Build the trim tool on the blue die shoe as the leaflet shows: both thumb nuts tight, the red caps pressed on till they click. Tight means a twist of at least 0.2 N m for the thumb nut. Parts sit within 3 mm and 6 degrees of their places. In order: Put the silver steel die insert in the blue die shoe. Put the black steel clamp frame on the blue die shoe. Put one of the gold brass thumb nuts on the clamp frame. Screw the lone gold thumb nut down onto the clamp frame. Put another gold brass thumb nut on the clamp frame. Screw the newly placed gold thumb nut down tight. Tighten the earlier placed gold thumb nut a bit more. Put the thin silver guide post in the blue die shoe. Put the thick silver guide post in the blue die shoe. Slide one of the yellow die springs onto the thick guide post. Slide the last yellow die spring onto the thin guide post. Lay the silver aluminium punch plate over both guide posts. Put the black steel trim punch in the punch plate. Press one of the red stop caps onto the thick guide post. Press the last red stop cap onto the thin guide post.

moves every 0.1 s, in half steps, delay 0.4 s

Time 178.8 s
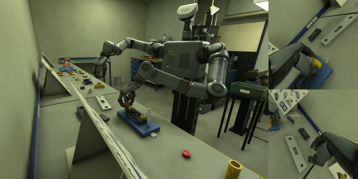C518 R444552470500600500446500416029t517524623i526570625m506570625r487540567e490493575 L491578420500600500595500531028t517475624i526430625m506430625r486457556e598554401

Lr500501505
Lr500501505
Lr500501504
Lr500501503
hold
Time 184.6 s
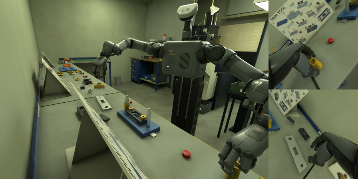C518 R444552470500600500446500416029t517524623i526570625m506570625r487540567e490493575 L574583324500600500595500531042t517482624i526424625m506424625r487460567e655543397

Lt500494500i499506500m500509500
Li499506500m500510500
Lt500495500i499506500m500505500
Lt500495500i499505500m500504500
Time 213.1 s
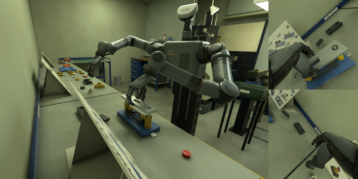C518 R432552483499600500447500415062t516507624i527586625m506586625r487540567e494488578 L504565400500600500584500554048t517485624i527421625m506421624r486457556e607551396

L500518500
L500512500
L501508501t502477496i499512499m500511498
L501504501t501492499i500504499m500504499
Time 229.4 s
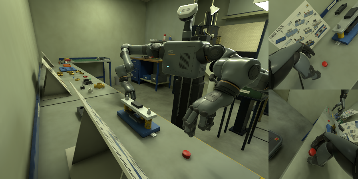C518 R495592462500600500555500416036t517521623i526573625m506574625r487540567e481509563 L554565343500600500595500531063t517493624i527414625m506414625r487460566e653538393

Rt501506499i500496499m500498499r500500498
Rt501512497i500494498m500495498r500500497
Rt501515496i499493498m500493497
Rr500500497
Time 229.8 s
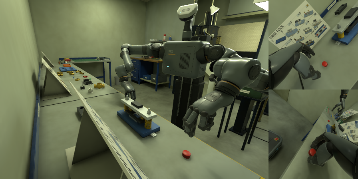C518 R495592462500600500555500416028t517524623i526570625m506568625r487540567e481509563 L554566343500600500595500531063t517493624i527414625m506414625r487460566e653538393

Rt501512497r500500497
Rt501512497m500493498r500500497
Rr500500497
Rt501513497r500500497
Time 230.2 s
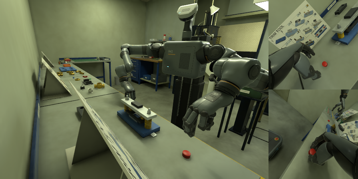C518 R494592462500600500555500416020t517529623i525566624m506566624r487540565e481509563 L554566343500600500595500531063t517493624i527414625m506414625r487460566e653538393

hold
R500496500r500501497
R501486499
R499470487499508499500e500482497
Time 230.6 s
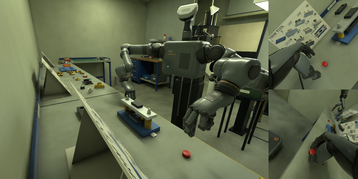C518 R494592462499600500555500416020t517529623i525566624m506566624r487540561e481509563 L554566343500600500595500531063t517493624i527414625m506414625r487460566e653538393

R501456475499520499500r500501499
R500444456500534500500
R500436442500544500500
R501432428500554500500
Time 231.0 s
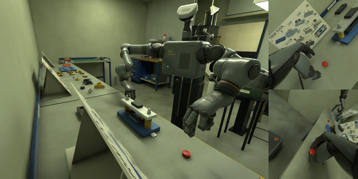C518 R495590462500600500554500416020t517529623i525566624m506566624r487541557e481508563 L554566343500600500595500531063t517493624i527414625m506414625r487460566e653538393

R503432421499560499500
R503434418499562499500
R501438419499562499500
R498448419500558500500
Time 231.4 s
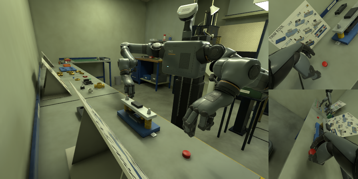C518 R494577451500600500529501404020t517529623i525566624m506566624r487542557e481505560 L554566343500600500595500531063t517493624i527414625m506414625r487460566e653538393

R497464423499552501500
R496482438499542501500
R494496456500530500500
R495504474500518500500
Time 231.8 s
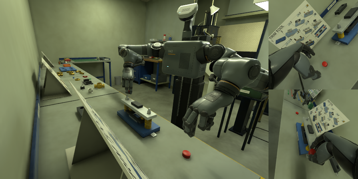C518 R494564434500600500484500401020t517529623i525566624m506566624r487542557e477509548 L554566343500600500595500531063t517493624i527414625m506414625r487460566e653538393

R498506489
hold
hold
hold
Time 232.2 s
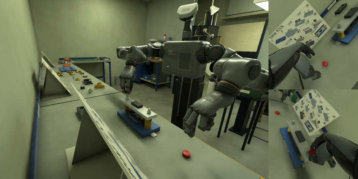C518 R493560421500600500457500410020t517529623i525566624m506566624r487542557e475514531 L554566343500600500595500531063t517493624i527414625m506414625r487460566e653538393

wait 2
R499504501
R499506501
R497508500
R499508499
R499506499
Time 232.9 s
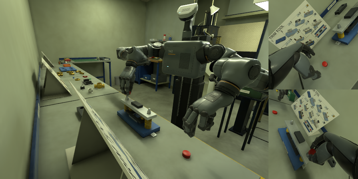C518 R493561420500600500456500410020t517529623i525566624m506566624r487542557e475515530 L554566343500600500595500531063t517493624i527414625m506414625r487460566e653538393

R496506498
R496506498
R496506498
R500506500
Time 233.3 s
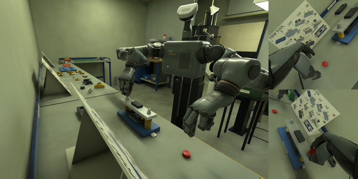C518 R492563420500600500456500410020t517529623i525566624m506566624r487542557e475515530 L554566343500600500595500531063t517493624i527414625m506414625r487460566e653538393

hold
R501502501
hold
hold
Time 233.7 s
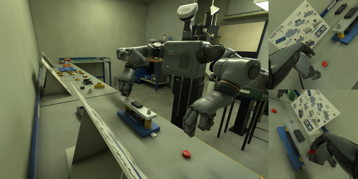C518 R492564420500600500456500410020t517529623i525566624m506566624r487542557e476516529 L554566343500600500595500531063t517493624i527414625m506414625r487460566e653538393

hold
R500504500t502522492i499489497m500489496
R500508500t504533485i499483494m500484493e500498497
R501514501t504534485i499483494m500483493
R501518501t504534485i499481494m500482492r500501500
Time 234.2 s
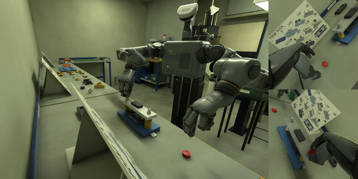C518 R492565420500600500456500410020t517529623i525566624m506566624r487542557e476516530 L554566343500600500595500531063t517493624i527414625m506414625r487460566e653538393

R500520500t504533485
R499522501
R499522501
hold
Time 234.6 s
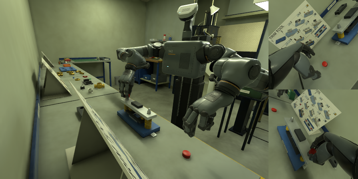C518 R492566420499600499456499410017t516531622i525565624m506565624r487542557e476516530 L554565343500600500595500531063t517493624i527414625m506414625r487460566e653538393

hold
R499510501
R499502501t504526490i499486496m500486495
R499500501t501509498i500495499m500495499
Rt500499500i500501500m500500499
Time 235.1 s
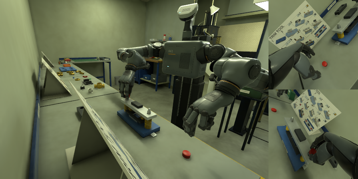C518 R492566420499600499456498410017t515531622i525565624m506565624r486543557e476517530 L554565344500600500595500531063t517493624i527414625m506414625r487460566e653538393

Rm500501500
R501502501t500499500i500502500m500502500
Rt500499500i500502500m500502500
Rt500494500i500505500m500505500r500499501
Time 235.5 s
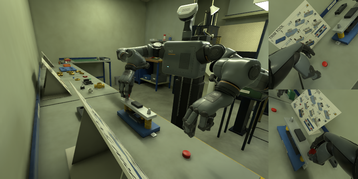C518 R492566420500600500456499410019t516530623i525565625m506566624r486543557e476517530 L554566343500600500595500531063t517493624i527414625m506414625r487460566e653538393

Rt501493500i501506500m500507500r500499505
Ri500504500m500505500r500497507
Ri500501500m500501500r500498507
Rr500499505
hold
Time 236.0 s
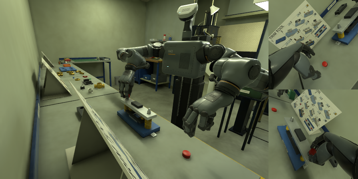C518 R492566420500600500456500410026t515527623i526569625m506569624r486543557e476517530 L554566343500600500595500531063t517493624i527414625m506414625r487460566e653538393

hold
Rt500500501r500500501
R500498500
hold
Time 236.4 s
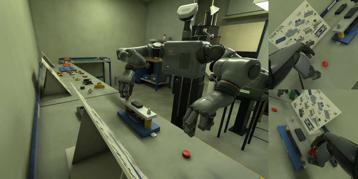C518 R492566420500600500456500410035t516521623i526573625m506573624r487540565e476517530 L554566343500600500595500531063t517493624i527414625m506414625r487460566e653538393

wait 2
R497492503 L500510500
R493482510500502500500 L500522500t500498500i500503500m500503500
R478472523500504500500 L500532500t500492500i499509500m500505500
R461464540500504500500 L500536500t500490500i500505500m500505500
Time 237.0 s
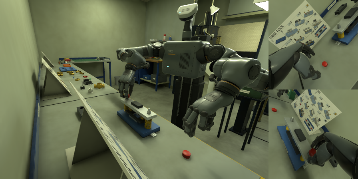C518 R492566420500600500456500410035t516521624i526573625m506573624r487540567e476517529 L554566343500600500595500531063t517493624i527414625m506414625r487460566e653538393

R439462563500506500500e502460575 L500534503t500496500i500505500m500505500
R425464578500508500500e507454587 L500526503t500497500i500504500m500505500
R425468578500510500500e516456584 L501514501t500498500i500502500m500502500
R434474567500508500500 Lt501485498i499507499m500507498r500499498
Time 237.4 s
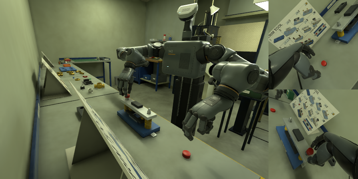C518 R490562422500600500454500411035t516521624i526573625m506573624r487540567e475514532 L554570343500600500595500531057t517491624i527417625m506416625r487460566e653540393

R453482547501506499500 Lt500499500i500501500m500501500r500500501
R471490527 Lt501488498i499507499m500508499r500500499
R487496512 Lt500506501i500498501m500499501r500500501
R496498504 Li500498500
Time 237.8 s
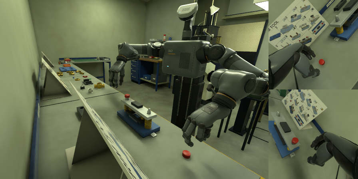C518 R475555438500600500449499414035t516521624i526573625m506573624r487540567e477506550 L554576344500600500595500531046t517485624i526423625m506422625r487460566e653542395

Lr500500501
R500500500 Lm500498500
L499500501
L496506501
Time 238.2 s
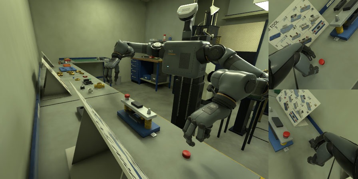C518 R468552445500600500447500415035t516521624i526573625m506573624r487540567e479502557 L554576343500600500595500531031t517475623i526428624m506428624r487460566e653542395

L491514503
L486524505
L481534506
L481540506
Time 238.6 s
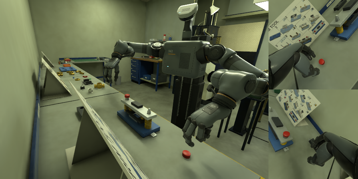C518 R468552445500600500447500415035t516521624i526573625m506573624r487540567e479502557 L554576343500600500595500531042t517483624i526424624m506424625r487460567e653542395

L484544504
L491540503499498501500
L497532503t500497499i500502500m500503500
L500522500t500494499i500501500m500502500
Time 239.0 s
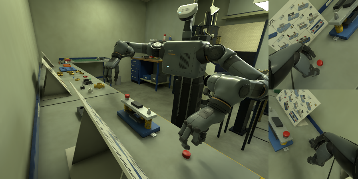C518 R468552445500600500447500415035t516521624i526573625m506573624r487540567e479502557 L551581344500600500595500531042t517483624i526424624m506424624r487460567e651544395

L500512500t500498500i500501500
L500506500t500496500i500501500m500501500
Lt500491499i500505500m500504499r500500497
Lt500501500i500501500m500501500r500500501
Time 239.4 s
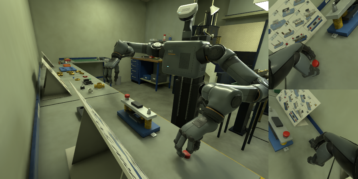C518 R468552445500600500447500415035t516521624i526573625m506573624r487540567e479502557 L549589345500600500595500532041t517482624i526425624m506424624r487460567e650548397

Lt499500500i500501500m500502500r500500501
Lt500498501i500505501m500506501
Lt500494500i499511500m500511500
Lt500499500i500501500m500501500
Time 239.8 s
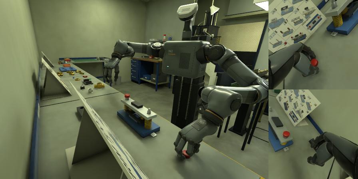C518 R468552445500600500447500415035t516521624i526573625m506573624r487540567e479502557 L549591345500600500595500532033t517476623i526427624m506427624r487460566e649548397

Lt500492499i500503499m500503499r500500498
Lt501485496i500504498m500504498r500500497
Lt501484496i499507498m500507498
Lt502486496i499508498m500508497r500500497
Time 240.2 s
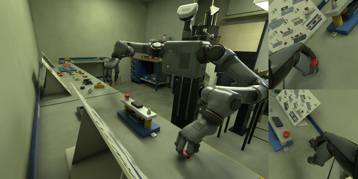C518 R468552445500600500447500415035t516521624i526573625m506573624r487540567e479502557 L549591345499600500595501532024t517473624i525433625m506433625r487460567e649548397

Lr500500497
Lr500500497
Lt501486496r500500497
L500498500
